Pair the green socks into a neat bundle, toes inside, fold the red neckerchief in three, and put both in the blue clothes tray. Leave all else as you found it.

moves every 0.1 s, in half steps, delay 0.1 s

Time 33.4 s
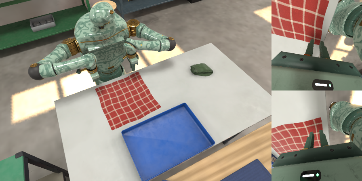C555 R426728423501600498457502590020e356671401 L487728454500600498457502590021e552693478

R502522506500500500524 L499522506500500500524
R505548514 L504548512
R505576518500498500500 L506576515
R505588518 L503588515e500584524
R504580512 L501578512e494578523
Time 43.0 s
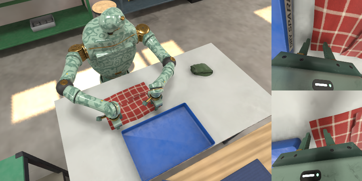C555 R462747351499600502455498589044e397681380 L523748384499600503455497589044e551708447

hold
hold
hold
R497506507501500502492 L498504504500500500492
R495504511 L496504508
R495504513 L495502511
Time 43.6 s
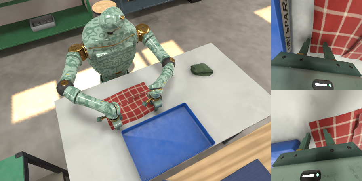C555 R462749351499600501455499589044e397683380 L523749384499600502455498589042e550711448

R495504513502500499492 L497502510500500500492
R495504513 L497502510
R495504511501500502492 L497504510500500500492
R495504511501500502500 L495502511e501510504
R496504508500500500492 L497504510500500500492e501508504
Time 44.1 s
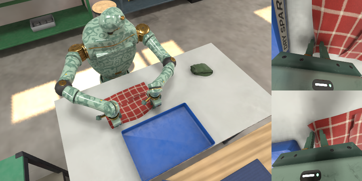C555 R461749354499600502455498589020e395682380 L522749386498600502455498589020e552711449

R494502509 L497502510e503504505
R494504509500500500495 L497502510502500499495
R497504510 L496502508
R496504508501500502497 L497502507500500500497
hold
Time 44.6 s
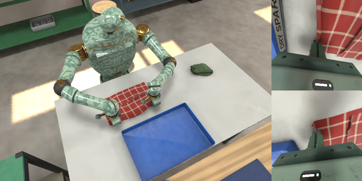C555 R460748356500600502455498589005e393682380 L521749388499600502455498589004e552712450

R498500504 L499500506
R495488511 L495488511
R491472519 L491472519
R487458524 L490460524
R489458522 L489460522
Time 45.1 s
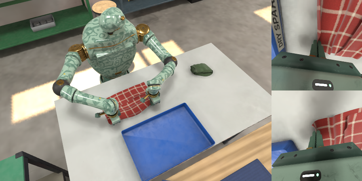C555 R459746358499600502455498589002e391681380 L520747390499600502455498589002e554710451

R493476515500500500500 L493476515
L499492506
hold
R500498500 L500498500
hold
